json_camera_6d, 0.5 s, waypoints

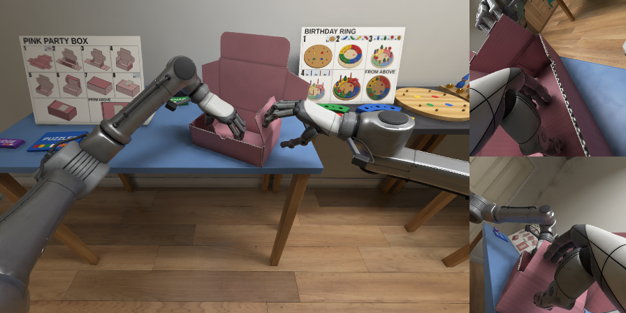R 110 -60 522, -64 30 71, -62 -75 -24, 59, tips 12 13 134, 25 88 135, 6 90 135, -11 89 131. L -32 -64 659, 11 62 78, -93 -21 30, 65, tips 12 -9 133, 24 -90 135, 6 -92 135, -11 -93 132. Base. Head 0 41. Camera 1207, 0 -75 -66
{"right": {"position": [0.110, -0.060, 0.522], "rotation": [-0.457, 0.590, -0.666, -0.618, -0.749, -0.238], "gripper": 0.059, "thumb": [0.012, 0.013, 0.134], "index": [0.025, 0.088, 0.135], "middle": [0.006, 0.090, 0.135], "ring": [-0.011, 0.089, 0.131]}, "left": {"position": [-0.032, -0.064, 0.659], "rotation": [-0.353, 0.753, -0.556, -0.930, -0.214, 0.299], "gripper": 0.065, "thumb": [0.012, -0.009, 0.133], "index": [0.024, -0.090, 0.135], "middle": [0.006, -0.092, 0.135], "ring": [-0.011, -0.093, 0.132]}, "base": [0.000, 0.000, 0.000], "head": [-0.001, 0.720]}

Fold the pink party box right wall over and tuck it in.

{"right": {"position": [0.095, -0.060, 0.533], "rotation": [-0.462, 0.590, -0.662, -0.640, -0.739, -0.211], "gripper": 0.061, "thumb": [0.013, 0.013, 0.134], "index": [0.026, 0.091, 0.135], "middle": [0.006, 0.089, 0.135], "ring": [-0.011, 0.089, 0.131]}, "left": {"position": [-0.032, -0.058, 0.664], "rotation": [-0.351, 0.750, -0.561, -0.930, -0.207, 0.305], "gripper": 0.064, "thumb": [0.012, -0.011, 0.134], "index": [0.025, -0.092, 0.135], "middle": [0.006, -0.091, 0.135], "ring": [-0.011, -0.093, 0.132]}, "base": [0.000, 0.000, 0.000], "head": [-0.001, 0.721]}
